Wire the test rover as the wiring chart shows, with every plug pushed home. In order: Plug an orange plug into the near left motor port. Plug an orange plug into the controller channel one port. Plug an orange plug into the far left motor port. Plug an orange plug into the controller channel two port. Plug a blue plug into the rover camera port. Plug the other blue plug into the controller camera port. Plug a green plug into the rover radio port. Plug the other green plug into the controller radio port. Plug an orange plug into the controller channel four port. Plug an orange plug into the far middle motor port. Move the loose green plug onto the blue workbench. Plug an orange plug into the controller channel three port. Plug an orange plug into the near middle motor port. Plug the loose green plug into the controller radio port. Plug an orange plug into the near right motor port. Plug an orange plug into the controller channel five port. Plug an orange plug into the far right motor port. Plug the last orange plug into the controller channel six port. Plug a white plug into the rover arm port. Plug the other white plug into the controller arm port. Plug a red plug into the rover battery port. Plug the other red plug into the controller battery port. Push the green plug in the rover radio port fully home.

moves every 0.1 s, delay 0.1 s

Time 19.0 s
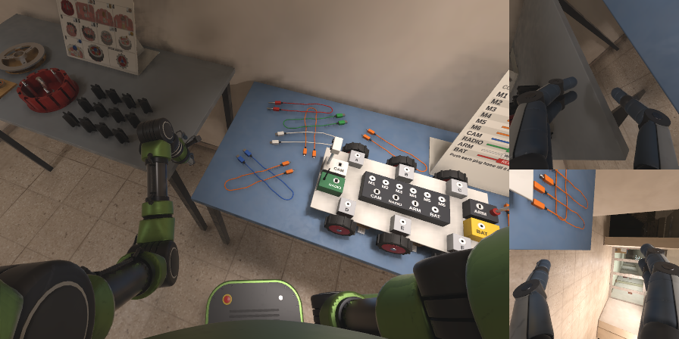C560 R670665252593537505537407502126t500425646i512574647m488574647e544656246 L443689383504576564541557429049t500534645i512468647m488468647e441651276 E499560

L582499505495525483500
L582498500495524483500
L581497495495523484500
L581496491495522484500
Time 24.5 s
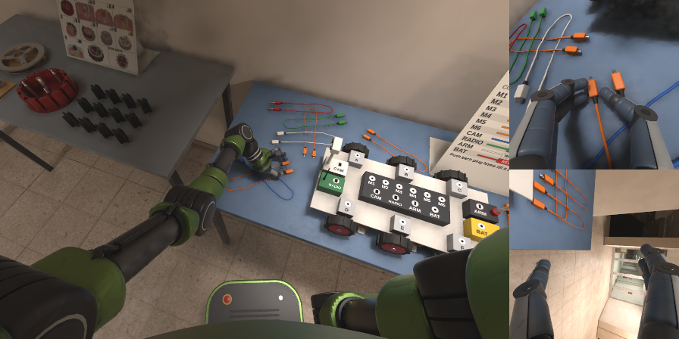C560 R670665252593537505537407502126t500425646i512574647m488574647e544656246 L527708375572564526506532406017t500517644i512482646m488482646e461636300 E499560

Lt500497501
hold
Lt500496500i500505500m500505500
Lt500496500i500504500m500504500
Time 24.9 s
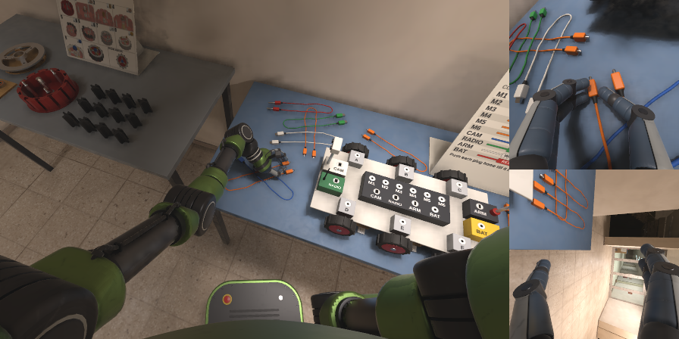C560 R670665252593537505537407502126t500425646i512574647m488574647e544656246 L527708375572564526506532405011t500514645i512486646m488486646e461636300 E499560

Lt500501500i500504500m500499500
Li500505500m500499500
hold
Li500505500
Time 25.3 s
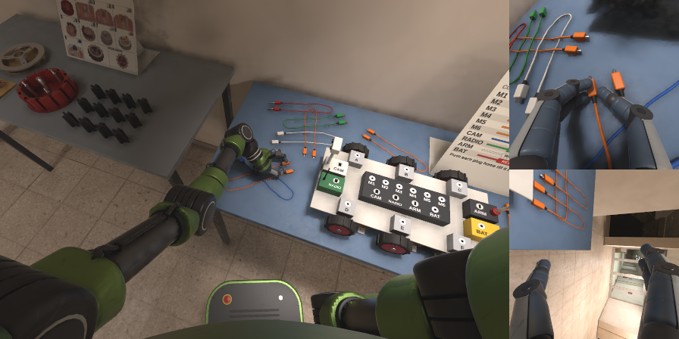C560 R670665252593537505537407502126t500425646i512574647m488574647e544656246 L527708375572564526506532405008t500513645i512491646m488485647e461636300 E499560

Li500500499m500501500
Lt500491497i500506497m500509497
L500499499t500482491i500513493m500516493
L500497499t500476486i500518491m500521490
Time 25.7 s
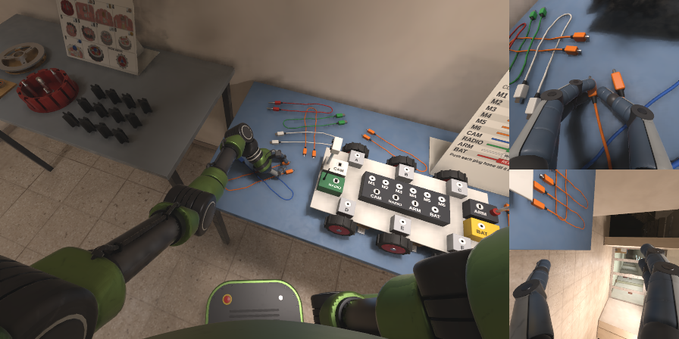C560 R670665252593537505537407502126t500425646i512574647m488574647e544656246 L527708375572564526506532405005t500512645i512494645m488486647e461636300 E499560

L499494499t500483491i500511495m500517492
L499489499t500489495i500504498m500516493
L498483500t500496499i500499501m500513495
L498478500
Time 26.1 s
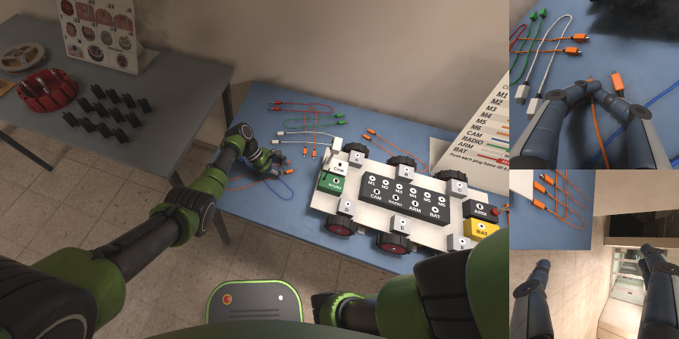C560 R670665252593537505537407503126t500425646i512574647m488574647e544656245 L527707375572565526506532405000t500508642i512501642m488485647e461637299 E499560

L499476499
L499479499t500494498
hold
hold
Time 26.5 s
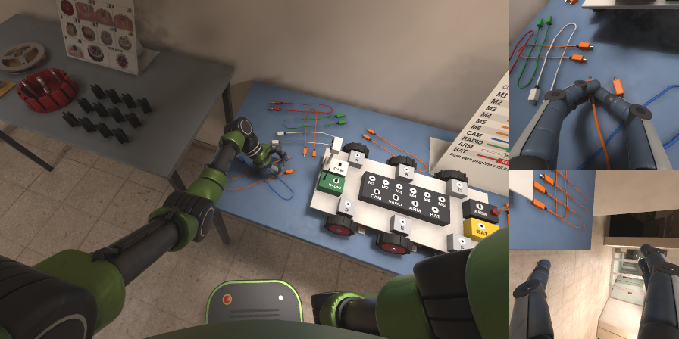C560 R670665252593537505537407502126t500425646i512574647m488574647e544656246 L527700375572565526506532406000t500509643i512500643m488486647e460638297 E499560

Lt500493497i500501499
hold
hold
L501486499502501497500
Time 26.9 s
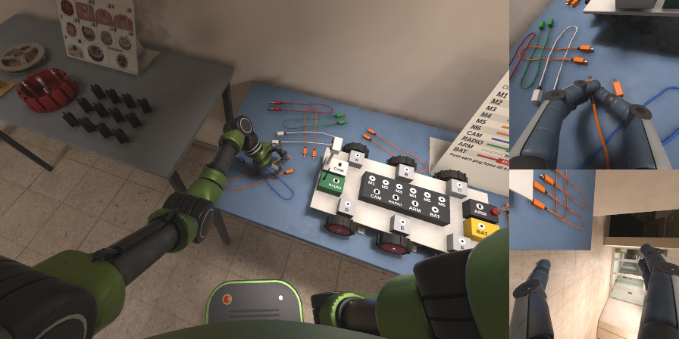C560 R670665252593537505537407502126t500425646i512574647m488574647e544656246 L527699375572565526506532405000t500509644i512500643m488486647e460639297 E499560

L503471500505503494500
L503449499509507490500
L502433498513510488500
L501422495517512487500
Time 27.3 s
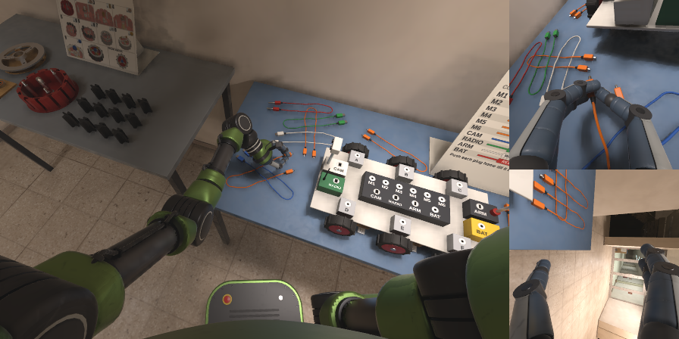C560 R670665252593537505537407502126t500425646i512574647m488574647e544656246 L528692375575560527505536407000t500509643i512500643m488486647e459640295 E499560

L500417492521513487500t500491496i500503499m500515494
L502415489524513488500t500488495i500505498m500517493
L504415488527512489500t500486493i500507497m500519492
L506415487528510490500t500483492i500508496m500521491
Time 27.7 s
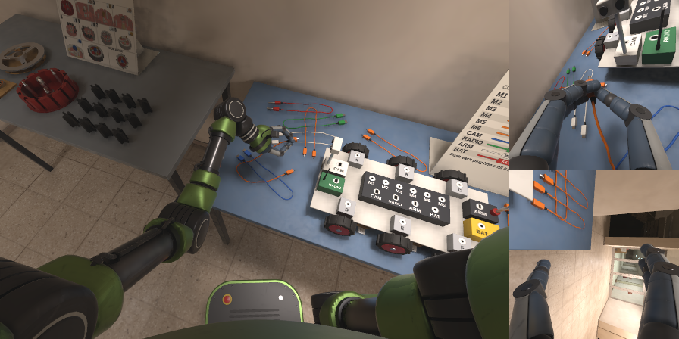C560 R670665252593537505537407502126t500425646i512574647m488574647e544656246 L529666374586543527499554416000t500509643i512501643m488486647e457643291 E499560

L507416486529508492500t500482490i500510495m500523489
L507416486529506493500t500481489i500510494m500524488
L507416486529505494500m500525488
L507416487527504495500t500481490
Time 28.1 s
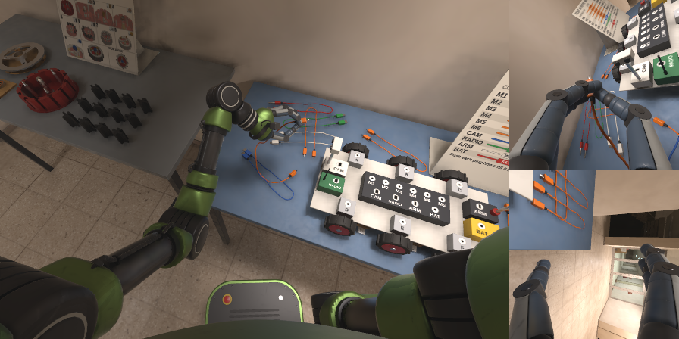C560 R670665252593537505537407502126t500425646i512574647m488574647e544656246 L531639370592526529498578437000t500508643i512503642m488486647e457644289 E499560

L507417488526503495500
L509417489524501495500t500487494i500505497m500521490
L510417489523500495500t500493498i500501500m500517493
L510415491520498495500t500495499i500499501m500515494
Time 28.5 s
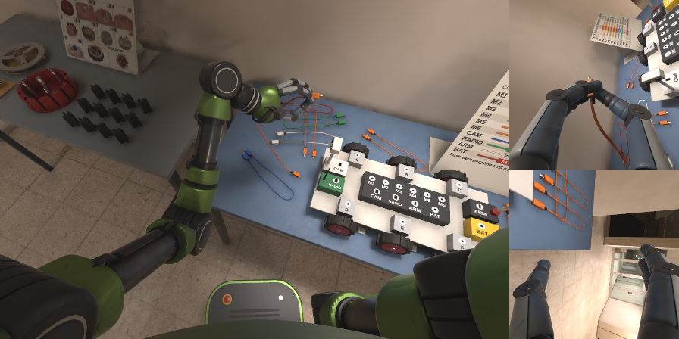C560 R670665252593537505537407502126t500425646i512574647m488574647e544656246 L535608366594510532501594466000t500508643i512503642m488486647e461641293 E499560

L507415494519497494500m500514494
L505414495516495493500t500493497
L502415496514494492500
L499418496512494492500
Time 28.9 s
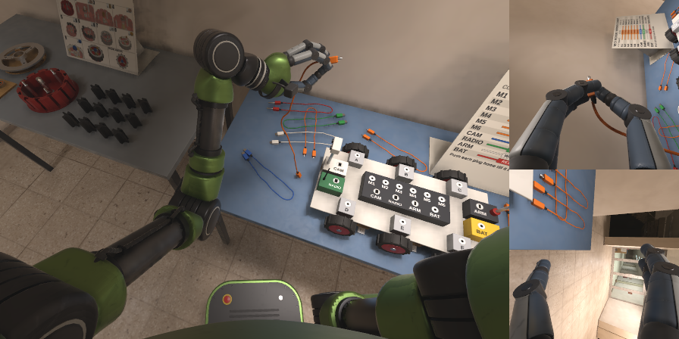C560 R670665252593537505537407502126t500425646i512574647m488574647e543656246 L537584365594500535507598484000t500510644i512501643m488487646e465636299 E499560

L497424497510494492500
L496437498507495493500
L497451498504496494500
L498470498502497496500
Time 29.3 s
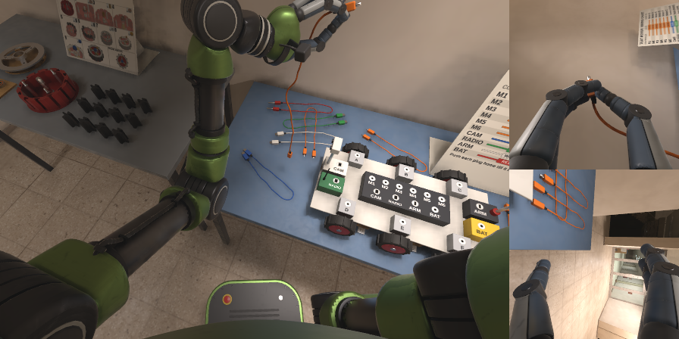C560 R670665252593537505537407502126t500425646i512574647m488574647e543656246 L537559364591487541516599496000t500510644i512501643m488487646e469626308 E499560

hold
hold
L498498499500500499500
hold
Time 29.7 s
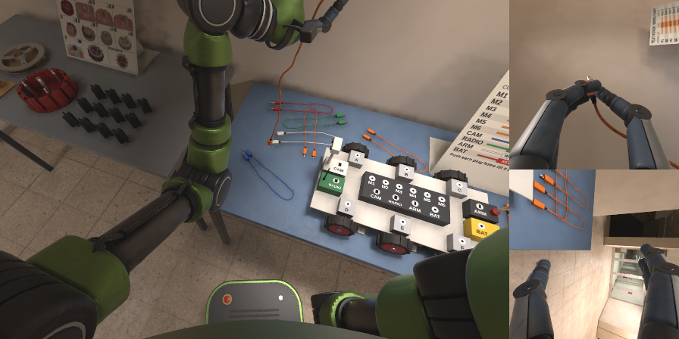C560 R670665252593537505537407502126t500425646i512574647m488574647e543656246 L537552364589484543519598498000t500510644i512501643m488487646e471623310 E499560

hold
hold
hold
L499499498
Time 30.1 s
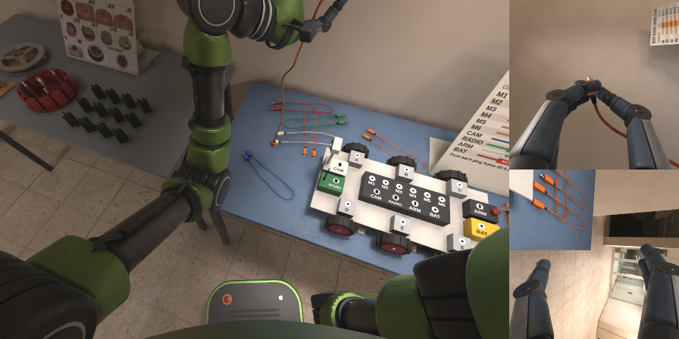C560 R670665252593537505537407502126t500425646i512574647m488574647e544656246 L537552364589483543519598498000t500510644i512501643m488487646e471623310 E499560

hold
hold
hold
hold
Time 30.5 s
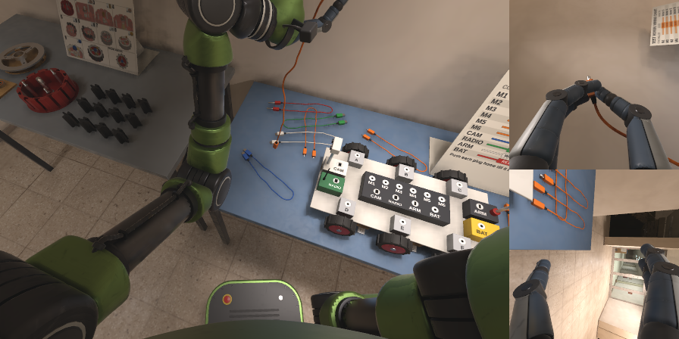C560 R670665252593537505537407502126t500425646i512574647m488574647e543656246 L537552364589483543519598498000t500510644i512501643m488487646e471623310 E499560

hold
hold
hold
hold
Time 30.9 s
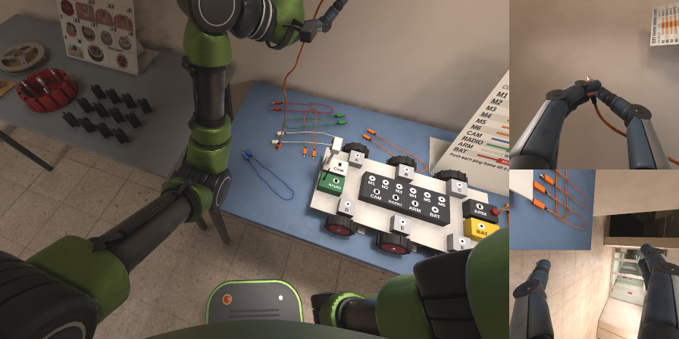C560 R670665252593537505537407502126t500425646i512574647m488574647e543656246 L537552364589483543519598498000t500510644i512501643m488487646e471623310 E499560

hold
hold
hold
hold
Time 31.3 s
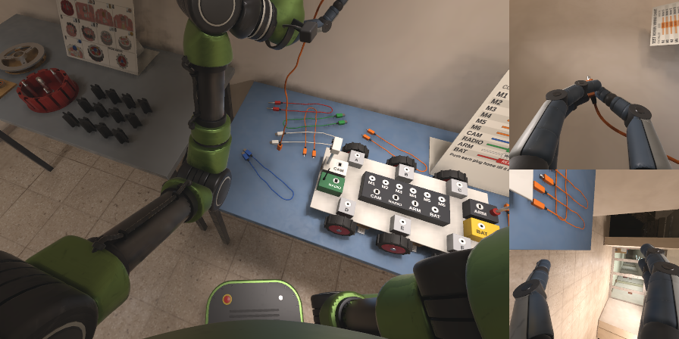C560 R670665252593537505537407502126t500425646i512574647m488574647e543656246 L537552364589483543519598498000t500510644i512501643m488487646e471623310 E499560

hold
hold
hold
hold
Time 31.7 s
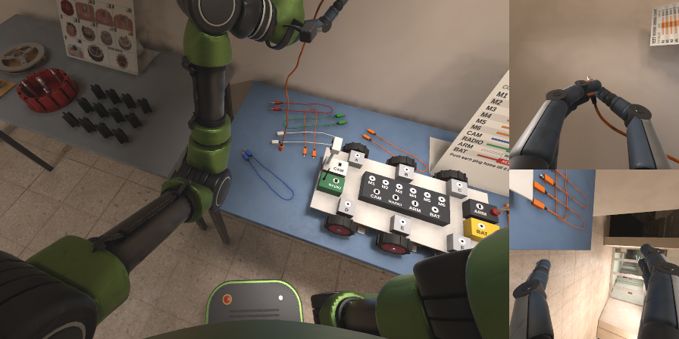C560 R670665252593537505537407502126t500425646i512574647m488574647e543656246 L537552364589483543519598498000t500510644i512501643m488487646e471623310 E499560

hold
hold
hold
hold
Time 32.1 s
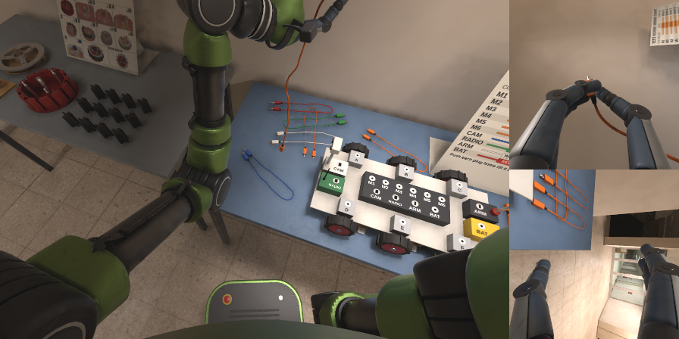C560 R670665252593537505537407502126t500425646i512574647m488574647e543656246 L537552364589483543519598498000t500510644i512501643m488487646e471623310 E499560

hold
hold
hold
hold
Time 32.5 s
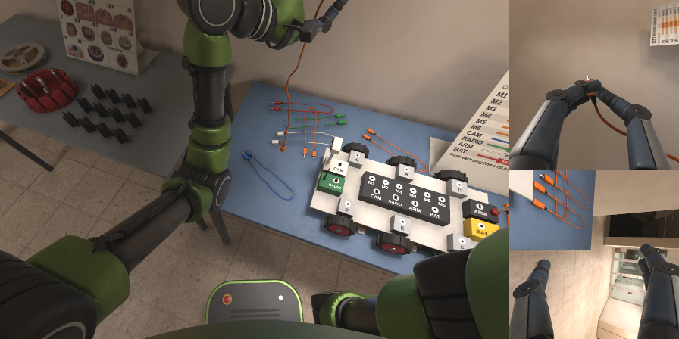C560 R670665252593537505537407502126t500425646i512574647m488574647e543656246 L537552364589483543519598498000t500510644i512501643m488487646e471623310 E499560

hold
hold
hold
hold
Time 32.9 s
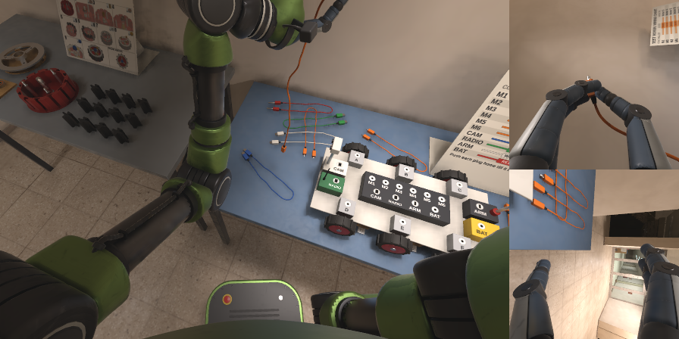C560 R670665252593537505537407502126t500425646i512574647m488574647e543656246 L537552364589483543519598498000t500510644i512501643m488487646e471623310 E499560

hold
hold
hold
hold
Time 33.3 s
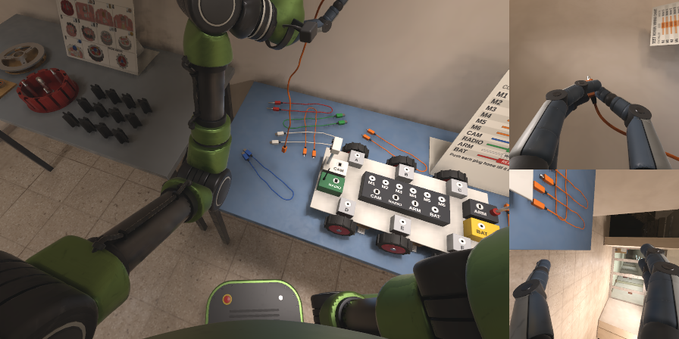C560 R670665252593537505537407502126t500425646i512574647m488574647e543656246 L537552364589483543519598498000t500510644i512501643m488487646e471623310 E499560

hold
hold
hold
hold
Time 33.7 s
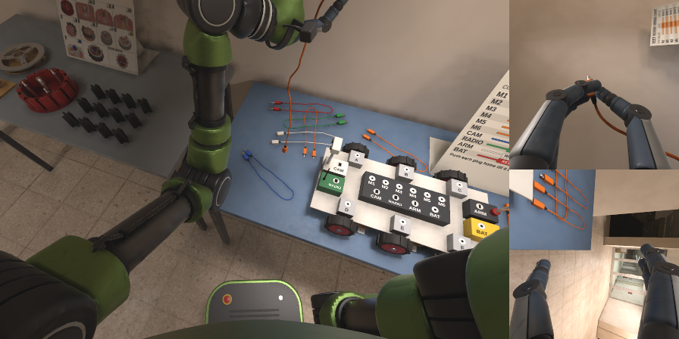C560 R670665252593537505537407502126t500425646i512574647m488574647e543656246 L537552364589483543519598498000t500510644i512501643m488487646e471623310 E499560

hold
hold
hold
R500487499 L496500498
R503474499500500499500 L493500496
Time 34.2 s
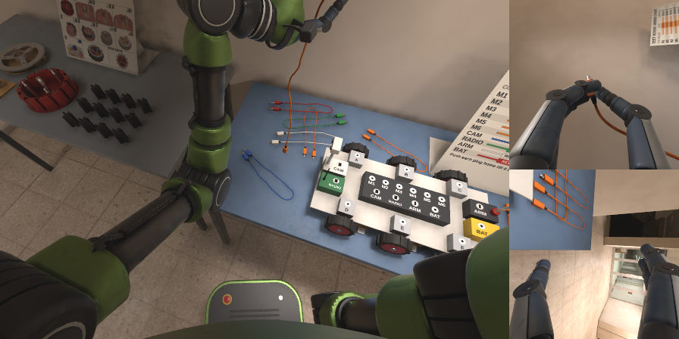C560 R670665252593537505537407502126t500425646i512574647m488574647e543656246 L537552364589483543519598498000t500510644i512501643m488487646e471623310 E499560

R513457500500500496500 L487501494500500499500
R523447501501500493500 L482502492500501498500
R536440502501500489500 L476503490
R545438503501499486500 L471504488501502497500t500491496i500501499m500513495
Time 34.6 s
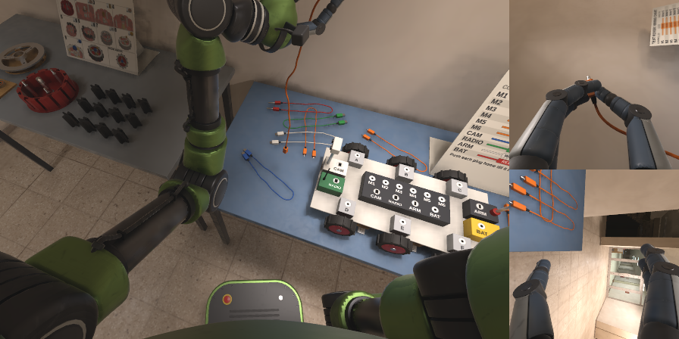C560 R676649253595532505532405502126t500425646i512574647m488574647e554657246 L532552362589482542521598497000t500510644i512501643m488487646e468625310 E499560

R552437504501499484500 L465504486501502496500
R555438505501499483500 L461505484501502495500
R556438505501500484500 L456505483501501496500
R556439505501500485500 L453506483501500496500
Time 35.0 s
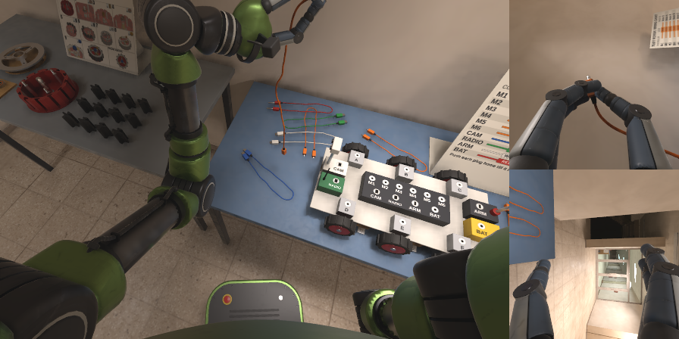C560 R691632254598517506517401502126t500425646i512574647m488574647e567656247 L522554359589478541524597498000t500510644i512501643m488487646e461629308 E499560

R557439504501500486500 L452506482501500496500t500490496i500502499m500514495
R558440502501500488500 L452507482501500496500t500488494i500504498m500516493
R557440501501500491500 L452507482501499496500t500485493i500506497m500518492
R554442501501500493500 L453508482502499497500t500483491i500508496m500521491
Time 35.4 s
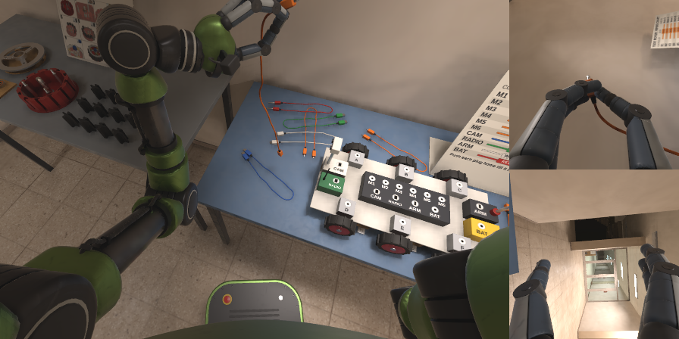C560 R710612256600502506502400501126t500425646i512574647m488574647e587651248 L507556354588474541529596499000t500509644i512502643m488486647e451634304 E499560

R545451501500499495500 L455512482503498498500t500481490i500509495m500523490
R533462502 L458517482503498499500t500479488i500510494m500525488
R519476501 L463527485502497501500
L470537488500498502500t500482491i500508496m500523489
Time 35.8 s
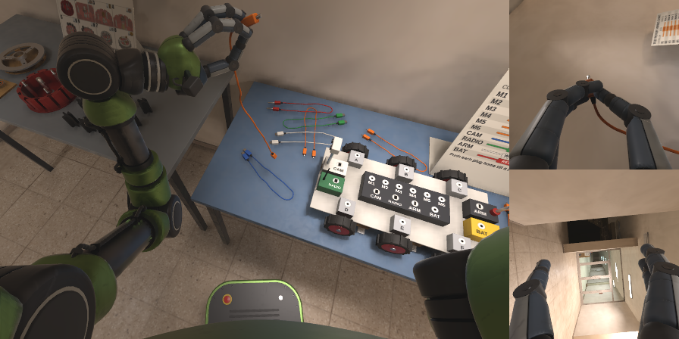C560 R725596257600497507497400501126t500425646i512574647m488574647e607640249 L491561348586472542530595502000t500508643i512503642m488486647e439642295 E499560

R502495499 L480550490497498504500t500488494i500504498m500519491
L492560490496500506500t500494498i500499501m500515494
L508567488495501509500
L524568486496503511500m500514494
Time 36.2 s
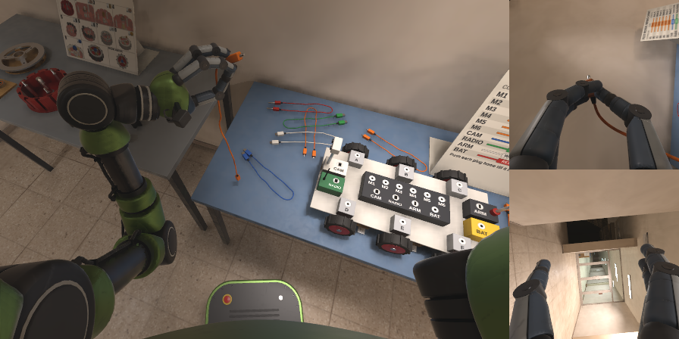C560 R727595257600497507497400501126t500425646i512574647m488574647e609639249 L487577346587477544526597500000t500509644i512502643m488486647e438648284 E499560

L538565484497505513500t500491496i500501499m500515494
L549561482499507516500t500488495i500504498m500517493
L557557481502508519500t500485493i500505497m500519492
L563554480505510522500t500483491i500507496m500521490
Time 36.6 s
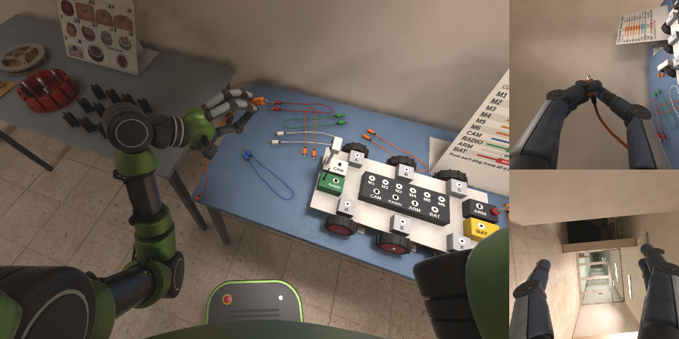C560 R726595257600497507497400501126t500425646i512574647m488574647e608639249 L502600340592493539509600497000t500509644i512503643m488486647e445654266 E499560

L566551478510512525500t500481490i500509495m500523489
L567549477514513528500t500479488i500510494m500525487
L566546477519515530500t500480489
L566545478522517532500
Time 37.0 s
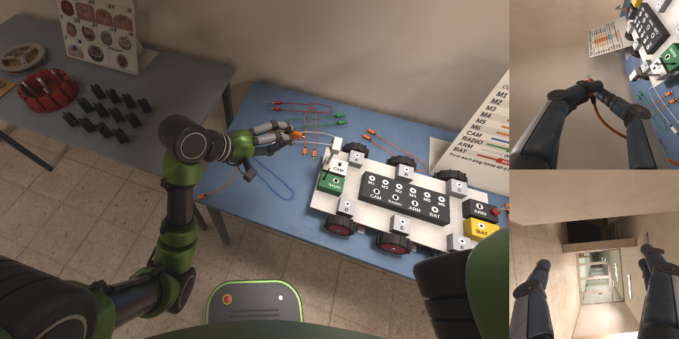C560 R726595257600497507497400501126t500425646i512574647m488574647e608639249 L521615334595513528484598508000t500508643i512504642m488486647e449655263 E499560

L564543480526519534500
L562543481529520534500
L559541483532520533500
L557541484534520532500
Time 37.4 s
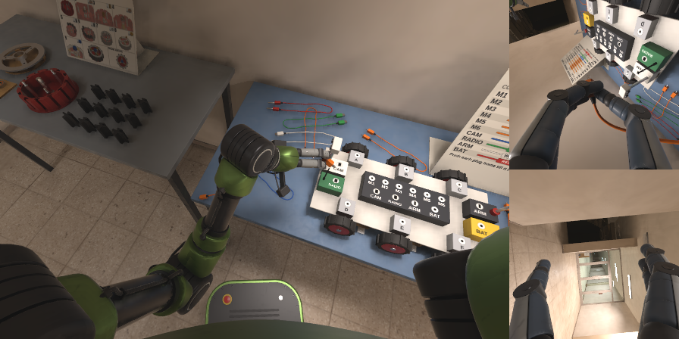C560 R726595257600497507497400501126t500425646i512574647m488574647e608639249 L544632327588544515454576546000t500508643i512504642m488486647e461653264 E499560

L554540486536520531500
L552542488537520531500
L548545490537519530500
L543550491536518530500
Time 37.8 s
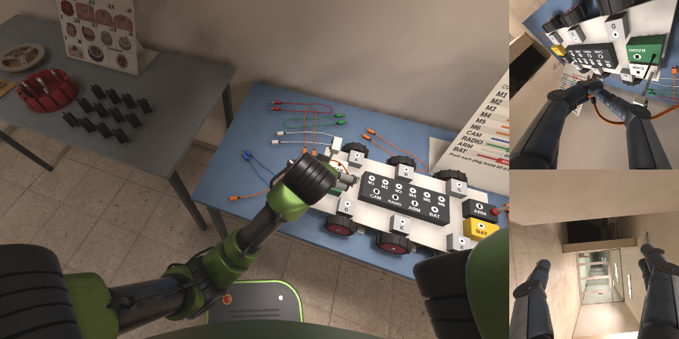C560 R726595257600497507497400501126t500425646i512574647m488574647e608639249 L560645324575564518448539576000t500508643i512504642m488486647e467652262 E499560

L532555493533515528500
L521557496529512526500
L510553499523508520500
L504544500517504513500
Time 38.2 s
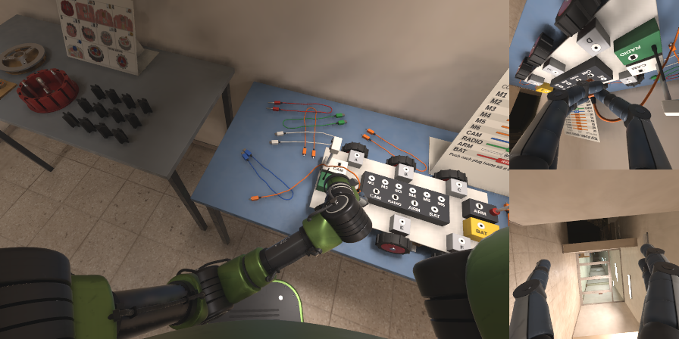C560 R726595257600497507497400501126t500425646i512574647m488574647e608639250 L570665322555577534459490591000t500508643i512504642m488486647e471652256 E499560

L501532500510501507500
L499522500506499502500t500486493i500505497m500522489
L499513500t500492497i500501500m500518493
L499508500t500494498i500499501m500515494
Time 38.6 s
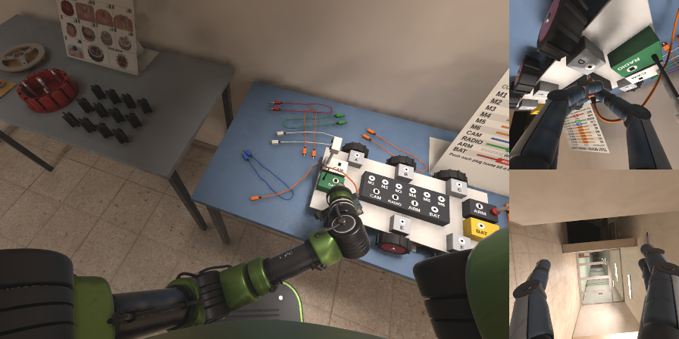C560 R726595257600497507497400501126t500425646i512574647m488574647e608639250 L571673323550577540460479589000t500508644i512504642m488486647e470652255 E499560

L500503500500499499500
hold
hold
L499500499
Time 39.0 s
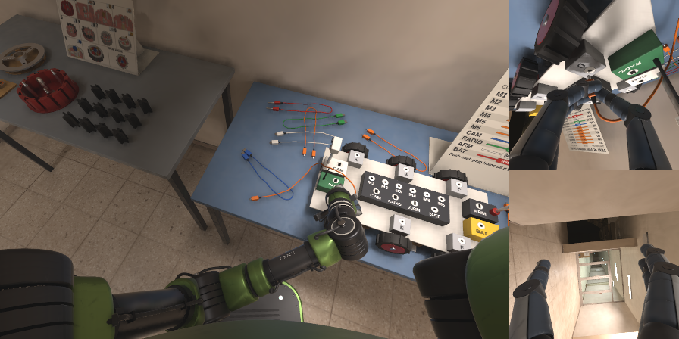C560 R726595257600497507497400501126t500425646i512574647m488574647e608639250 L571675323550576541459479589000t500510644i512502643m488486647e470652254 E499560

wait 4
R497498498
hold
hold
hold
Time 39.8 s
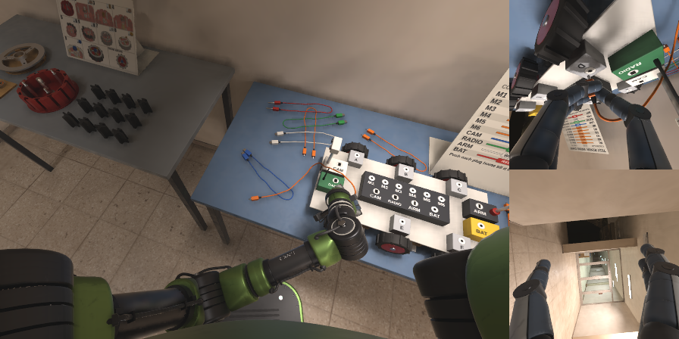C560 R726595257600497507497400501126t500425646i512574647m488574647e608639249 L571675323550576541459479589000t500510644i512502643m488486647e470652254 E499560

hold
L499501500504500499500
L500503500508500498500
L500505500509500498500
L500505499508500498500
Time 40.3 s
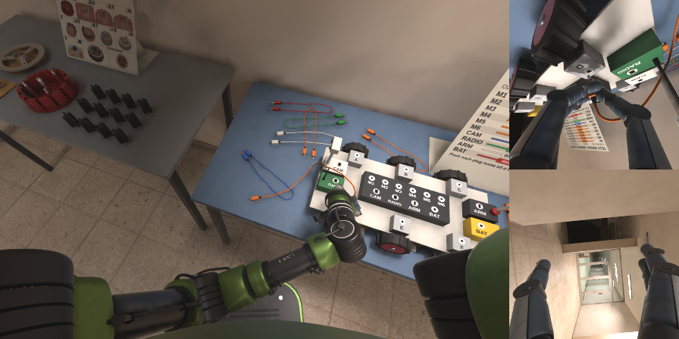C560 R726595257600497507497400501126t500425646i512574647m488574647e608639249 L571676323551573545459474588000t500510644i512502643m488486647e469653253 E499560

L500505499505500498500
L499507499
L499507500
L499507500
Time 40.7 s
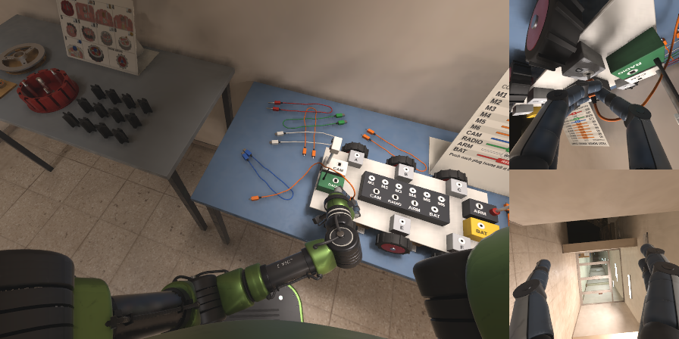C560 R726595257600497507497400501126t500425646i512574647m488574647e608639249 L571678323553570548459471586000t500510644i512502643m488486647e468653253 E499560

L499507500
L499509500
L499509500t500490496i500502499m500517493
L499509500t500487494i500504498m500518492
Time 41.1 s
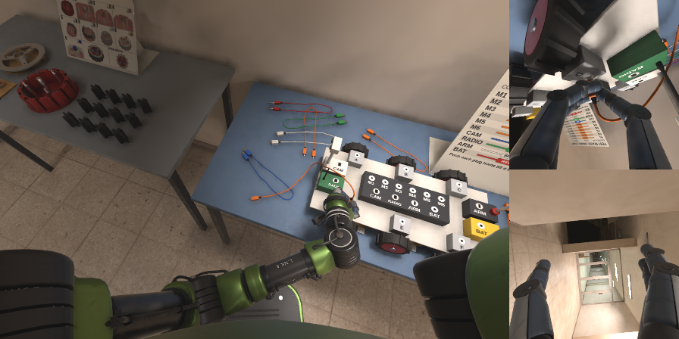C560 R726595257600497507497400501126t500425646i512574647m488574647e608639250 L571679324553570549458471586000t500510644i512502643m488487646e468653253 E499560

L499507500t500484492i500506496m500520490
Lt500482491i500507496m500522490
Lt500480489i500509495m500523489
Lt500479489i500509495m500524488
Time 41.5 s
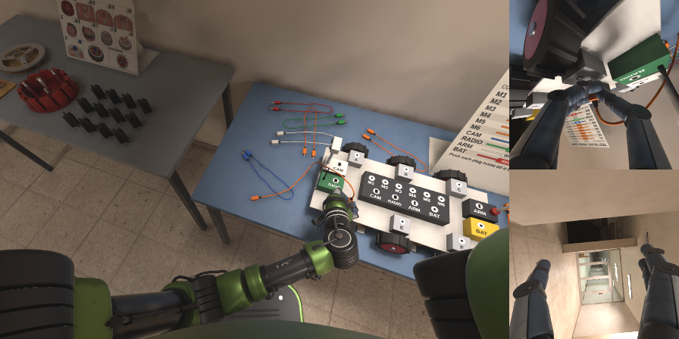C560 R726595257600497507497400501126t500425646i512574647m488574647e608639250 L571680324553569549458471586000t500509644i512504642m488487646e468653253 E499560

hold
Lt500479489
hold
L499503499
L499504499
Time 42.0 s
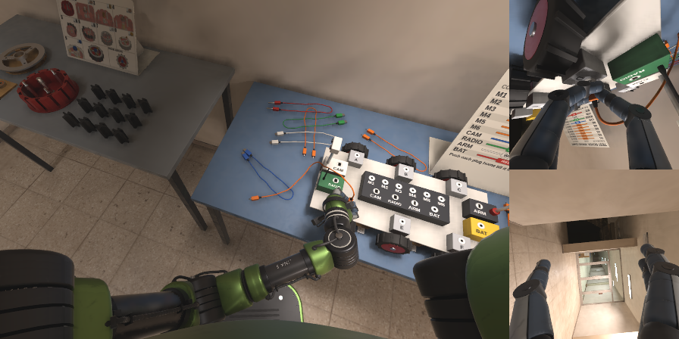C560 R726595257600497507497400501126t500425646i512574647m488574647e608639250 L571681324553569549458471586000t500509644i512505642m488487646e468653253 E499560

L499506500
L499507500
hold
hold
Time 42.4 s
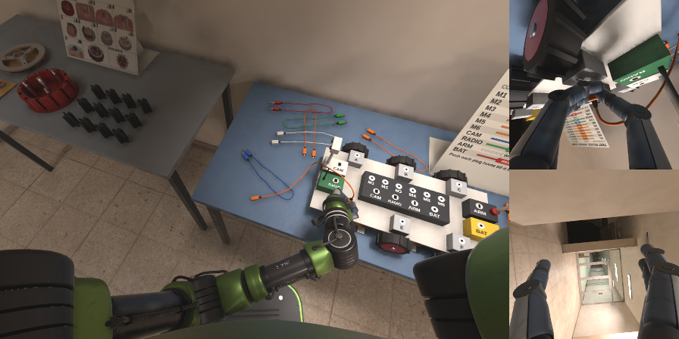C560 R726595257600497507497400501126t500425646i512574647m488574647e608639250 L571681324553569549458471586000t500509644i512505642m488487646e468653253 E499560

hold
hold
hold
L499504499
hold
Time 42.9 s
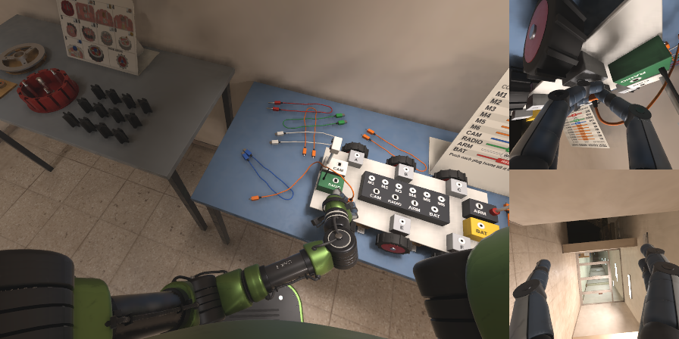C560 R726595257600497507497400501126t500425646i512574647m488574647e608639250 L571681324553569549458471586000t500509644i512505642m488487646e468653253 E499560

L499505499
hold
hold
hold
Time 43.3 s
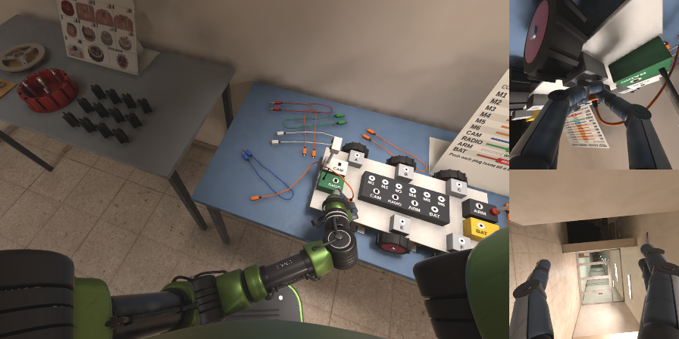C560 R726595257600497507497400501126t500425646i512574647m488574647e608639250 L571682324553569549458471586000t500509644i512505642m488487646e468653253 E499560

L500500499
L500496499t500484492i500506496m500519491
L500495499t500494498i500502499m500507498
Lt500501500i500499500m500499500
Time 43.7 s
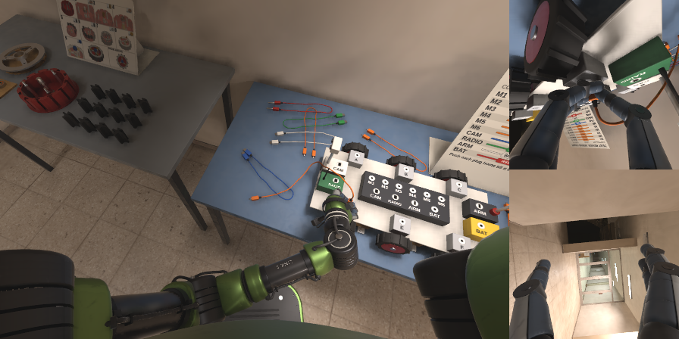C560 R726595257600497507497400501126t500425646i512574647m488574647e608639249 L571681323552570549458471586000t500509644i512505642m488487646e468653253 E499560

Lt500502500i500498500m500498500
Lt500503500i500497500m500498500
Lt500504499i500496500m500497499
Lt500506500i500484503m500494499
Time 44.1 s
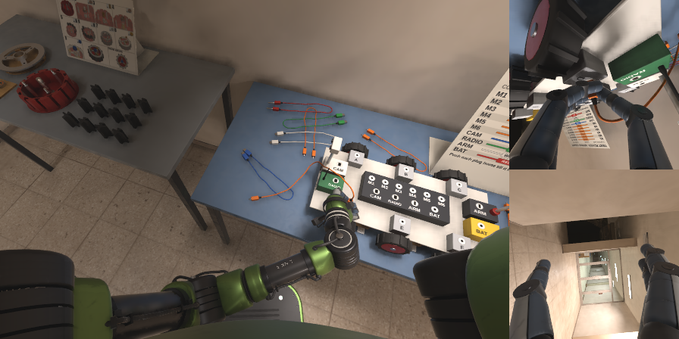C560 R726595257600497507497400501126t500425646i512574647m488574647e608639249 L571681323553570548459471586002t500512644i512503642m488484647e468653253 E499560

Lt500506501i500482504m500496500
R499499499 Li500483504m500499500
Lt500503501i500486504
L499499499i500494501
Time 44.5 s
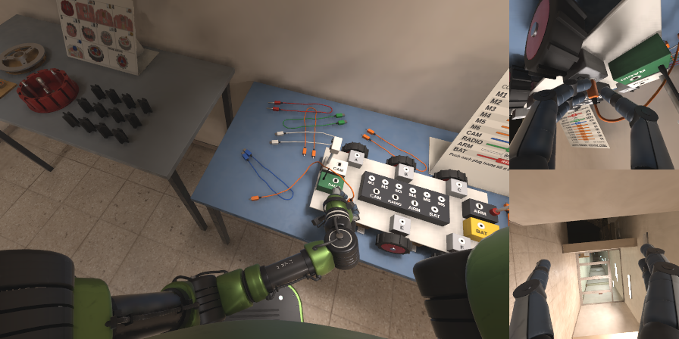C560 R726595257600497507497400501126t500425646i512574647m488574647e608639249 L571680323553570548459471586019t500519645i512485646m488481646e468653253 E499560

L497495498i500497501
L495490496i500497501
L491481493
L487472490i500499500
